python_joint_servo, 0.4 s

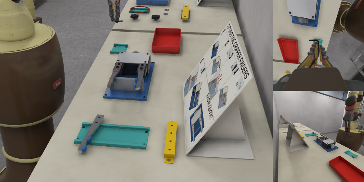R joints -34 -1 21 122 14 36 88, 352 262 188, -5 14 -99, -91 -42 -1, 4. Torso joints 255. Base. Camera 984 -1097 691, -32 80 -50, 93 36 -1
arm.servo_j([-0.587, -0.017, 0.372, 2.124, 0.240, 0.636, 1.532])
arm.gripper.move(0.004)
torso.move(0.255)
base.move(0.000, 0.000, 0.000)

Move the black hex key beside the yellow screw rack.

arm.servo_j([-0.478, -0.049, 0.328, 2.107, 0.028, 0.749, 1.405])
arm.gripper.move(0.000)
